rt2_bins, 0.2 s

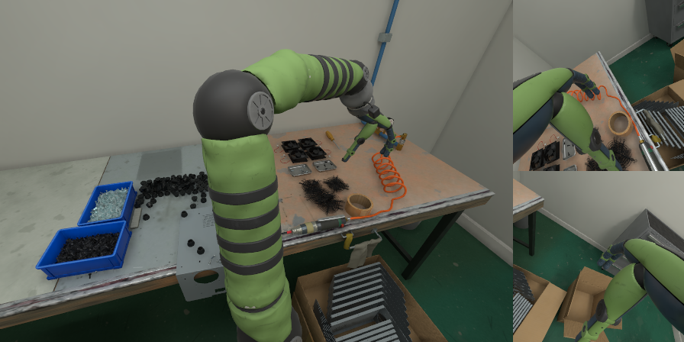R 561 43 1074, 0 0 -100, 100 0 0, 118, tips 15 -28 141, 23 110 144, 6 110 144. L 464 553 1039, 0 0 -100, -100 0 0, 118, tips 15 27 141, 23 -110 144, 6 -110 144. Camera -5 85 1413, 21 77 -60, 96 -27 0

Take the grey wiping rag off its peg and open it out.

0 128 128 128 128 128 128 0 128 128 128 128 128 128 128 128 128 128 128 128 128 128 128 0 128 128 128 128 128 128 128 129 128
